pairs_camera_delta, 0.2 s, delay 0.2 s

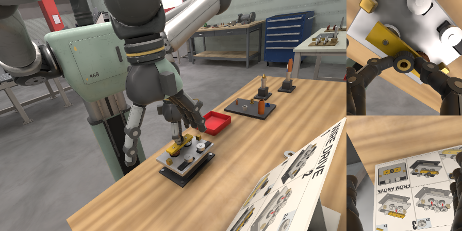R -15 41 360, 17 87 46, 79 -40 46, 126, tips 0 -75 145, 23 74 147, 0 74 147, -23 74 147. L 21 77 670, 17 87 47, -12 49 -86, 22, tips 0 20 144, 23 -78 146, 0 -20 146, -23 -78 145. Base. Camera 497, -17 -87 -46

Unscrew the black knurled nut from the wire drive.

R: position x=+0 y=+0 z=+0 | L: position x=-1 y=-1 z=+0 rotation rx=-4.9 ry=-25.9 rz=-13.6 grip=-15 thumb thumb_x=+0 thumb_y=-30 thumb_z=-16 index index_x=+0 index_y=+0 index_z=-1 middle middle_x=+0 middle_y=+44 middle_z=-28 ring ring_x=+0 ring_y=+0 ring_z=+0 | base forward=+0 left=+0 turn_left=+0.0
